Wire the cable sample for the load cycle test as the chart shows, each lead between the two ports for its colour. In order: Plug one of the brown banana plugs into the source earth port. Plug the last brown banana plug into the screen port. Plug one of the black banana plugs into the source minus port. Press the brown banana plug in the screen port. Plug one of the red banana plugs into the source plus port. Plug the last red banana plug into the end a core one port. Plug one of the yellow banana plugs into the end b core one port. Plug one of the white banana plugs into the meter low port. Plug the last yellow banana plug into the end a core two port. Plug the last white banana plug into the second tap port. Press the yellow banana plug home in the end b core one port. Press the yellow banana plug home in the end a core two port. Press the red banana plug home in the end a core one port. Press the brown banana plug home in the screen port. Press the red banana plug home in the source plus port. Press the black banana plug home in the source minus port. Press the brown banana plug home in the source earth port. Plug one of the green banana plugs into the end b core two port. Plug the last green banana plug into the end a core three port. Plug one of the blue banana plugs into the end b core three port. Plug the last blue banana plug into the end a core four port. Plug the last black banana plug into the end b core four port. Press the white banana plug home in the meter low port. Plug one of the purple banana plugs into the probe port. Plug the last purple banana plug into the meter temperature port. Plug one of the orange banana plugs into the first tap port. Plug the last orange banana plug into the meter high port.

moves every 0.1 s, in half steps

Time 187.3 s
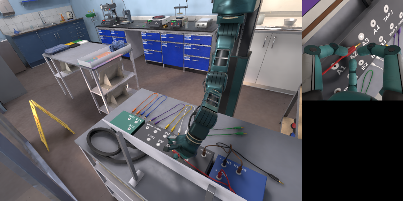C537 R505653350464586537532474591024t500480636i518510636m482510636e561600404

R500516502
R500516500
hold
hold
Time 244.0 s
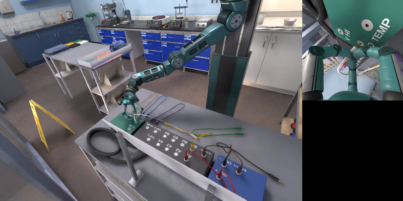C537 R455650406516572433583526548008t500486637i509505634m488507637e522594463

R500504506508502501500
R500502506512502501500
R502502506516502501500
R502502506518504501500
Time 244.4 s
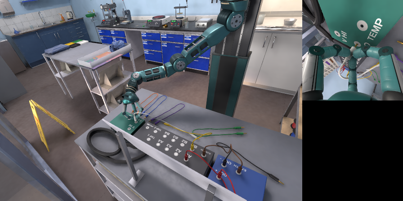C537 R455651408514578440584522549009t500486637i509505634m488507637e525597462

R500502506520504502500
R500502504522506502500
R500500500522506502500
R502498498522506500500
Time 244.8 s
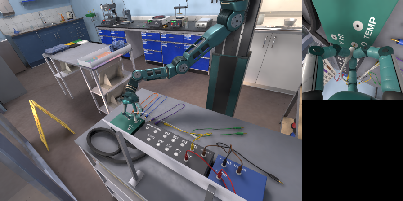C537 R455651409511587452586515548009t500485637i509505634m488507637e528600460

R502498500520508500500
R500500500512506501500
Rm504498498
hold
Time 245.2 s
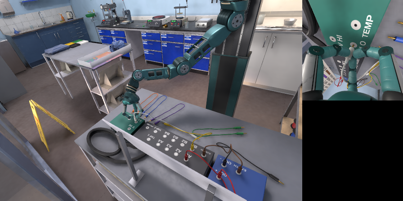C537 R455651409510590458588512546009t500485637i509505634m488507637e529601457

hold
R500500500
hold
Rt500504498i499499500m505497497
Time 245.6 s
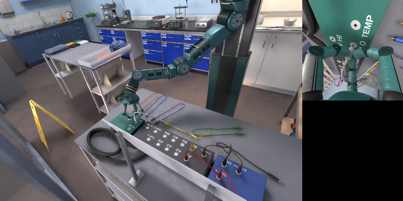C537 R455651409510590458588512547009t500485637i509505634m488507637e529601457

Rt500505497i497498499m506496496
R500502500
R500504500
R500508500
R500510500t500506496i499499499m508496495
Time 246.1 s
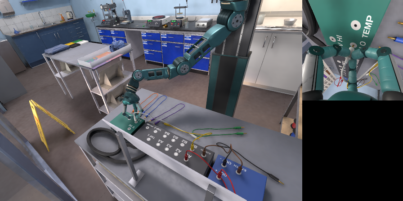C537 R455651409510590458588512546007t500485637i506503633m488507637e529601457

R502512500t500507496i498499498m508495494
R500512500i497498498m509495494
R500512500t500508495i497498498m510494493
R500510500t500509495m511494492
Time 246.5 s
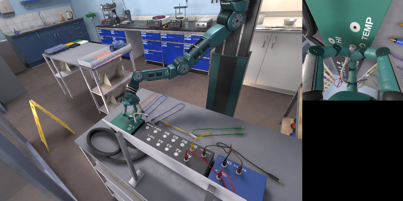C537 R455653409510590458588512547004t500486637i503502632m488507637e529601457

R502512502i498499499
R502516502m511494493
R502516502i499499499
R502516502i499500500
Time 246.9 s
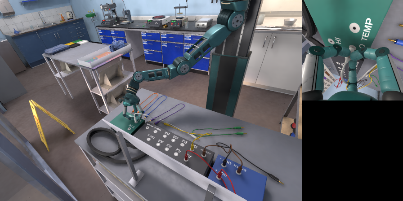C537 R455653409509590458588513546004t500486637i503502631m488507637e529601457

Rt500508495m510494493
Rt500507496m510494494
Ri500500501
Rm509495494
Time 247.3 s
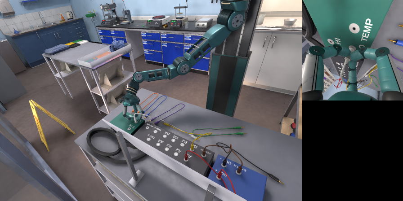C537 R455654409509590458588513546004t500486637i503502632m488507637e529601457

hold
hold
R500508500
R500506500
R500500500
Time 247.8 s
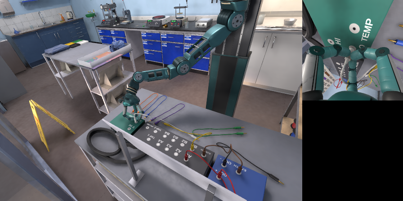C537 R455654409509590458588512546004t500486637i503502632m488507637e528601457

R500496500i501500500m509495495
hold
Rt500505497i502501501m507496496
Rt500504498i503502503m505497497
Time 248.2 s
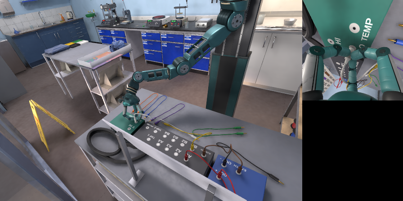C537 R455653409510590458588512547005t500486638i504502632m488507638e529601457

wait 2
Ri501500500
Rt500503498i501501500m504497497
R500500500t500499498i505503501m500500498
R500500502t500495499i509505501m496502498
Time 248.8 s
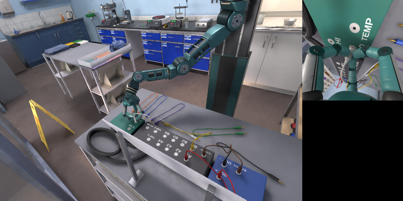C537 R455653409510590458588512547008t500486638i508505635m488507638e529601457

R500496504t500494499i510506501m494503499
R500494504t500495500i507504501m494503500
hold
Rm499501500
hold
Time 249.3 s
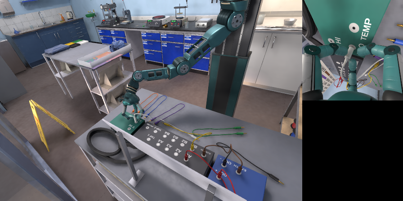C537 R455653409510590458588512547025t500479637i517510636m482510637e529601458

hold
R500496500
R500484500e498480500
R500468500e498462500
R500454500e498452500
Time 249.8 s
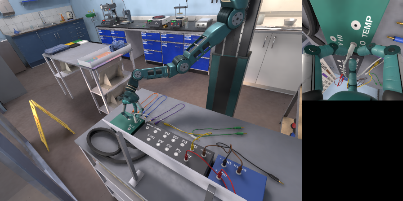C537 R455649409510590458588512547025t500479637i517510636m482510637e528597458

R502446500e498454500
R502444500e498454500
R500448500e498454500
R500456500e498454500
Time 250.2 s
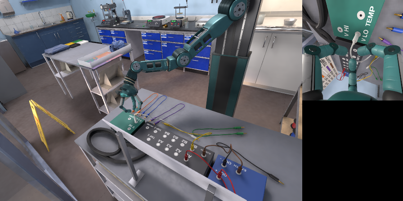C537 R455639409510590458588512547025t500479637i517510636m482510637e529587458

R500458500e498454500
R500466500e498454500
R500480500e498468500
hold
